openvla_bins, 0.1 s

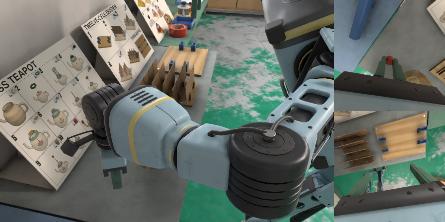R 118 -407 1153, 0 82 58, 23 -56 79, 110. L -117 159 663, -1 82 58, -23 -57 79, 19. Base. Camera 1409, 0 -82 -58

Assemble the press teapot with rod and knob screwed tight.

128 128 128 128 128 128 255 138 114 129 128 128 128 22 128 128 128
